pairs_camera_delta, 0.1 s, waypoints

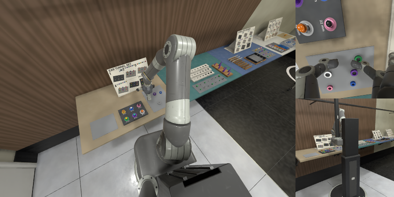R -4 -23 994, -1 55 84, -27 -81 53, 32, tips 0 -29 158, 30 124 157, 0 27 160, -30 125 157. Base. Camera 871, 0 -57 -82

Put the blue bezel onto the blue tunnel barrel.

position x=+84 y=-45 z=+32 rotation rx=+0.3 ry=-1.3 rz=-1.8 grip=+1 thumb thumb_x=+0 thumb_y=+0 thumb_z=+0 index index_x=+0 index_y=+0 index_z=+0 middle middle_x=+0 middle_y=+1 middle_z=+0 ring ring_x=+0 ring_y=+0 ring_z=+0 | base forward=+0 left=+0 turn_left=+0.0
